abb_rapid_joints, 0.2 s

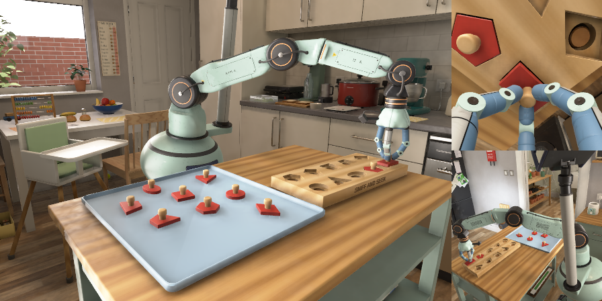R joints -32 58 42 -4 74 -71, 570 365 946, 0 0 -100, -24 97 0, 13, tips 0 -14 146, 13 8 147, -13 7 147. Torso joints 280. Base. Camera 1022 -637 1224, -76 59 -26, 61 79 0
MoveAbsJ [-32.1,57.7,41.6,-4.1,74.0,-70.7], vmax, fine, tool0;
g_MoveTo 12.8;
Set_thumb [0.0,-13.6,146.4];
Set_index [13.2,7.6,146.6];
Set_middle [-12.6,6.9,146.9];
Set_torso [280.0];
Set_base [0.0,0.0,0.0];

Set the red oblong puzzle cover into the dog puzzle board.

MoveAbsJ [-32.1,57.9,41.9,-4.1,73.7,-70.7], vmax, fine, tool0;
g_MoveTo 0.0;
Set_thumb [0.0,-3.3,141.3];
Set_index [-1.0,-0.8,138.2];
Set_middle [1.9,-1.4,138.5];
